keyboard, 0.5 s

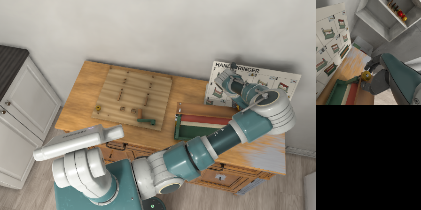R 354 1000 536, 0 100 0, 96 0 -29, 33, tips 15 22 124, 24 70 126, 6 70 125, -10 42 56, -22 42 51. Base. Camera 1256, -2 88 48, 100 2 0

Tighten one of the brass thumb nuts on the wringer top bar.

> w2 q59 x1 thumb 0 1 0 index 0 0 -1 ring 0 -1 6 little 0 -1 7
